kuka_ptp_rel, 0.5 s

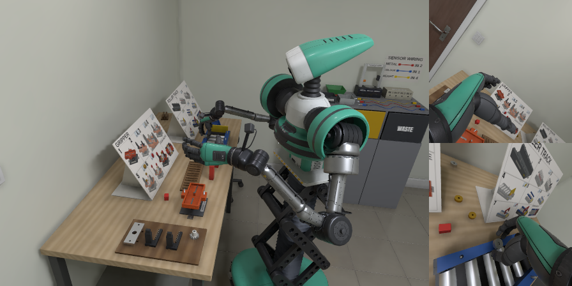R joints -30 33 38 125 15 -88 58, 283 -544 923, -1 1 -100, 37 -93 -1, 35, tips 15 22 125, 24 71 125, 6 71 125, -10 40 66, -21 39 60. L joints 16 31 -3 129 69 -50 68, 461 78 1226, 9 -99 -10, -100 -9 -2, 96, tips 15 12 123, 21 -106 124, 4 -106 125, -13 -107 122, -28 -104 102. Torso joints 333. Base. Camera 683 946 1686, -26 -85 -47, -96 28 3

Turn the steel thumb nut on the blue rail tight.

R: PTP_REL {A1 -10.65, A2 2.01, A3 9.23, A4 -3.55, A5 25.05, A6 19.77, A7 -33.25}
R: GRIP(34.8)
L: PTP_REL {A1 -0.01, A2 -0.02, A3 -0.03, A4 -0.23, A5 0.14, A6 0.07, A7 -0.22}
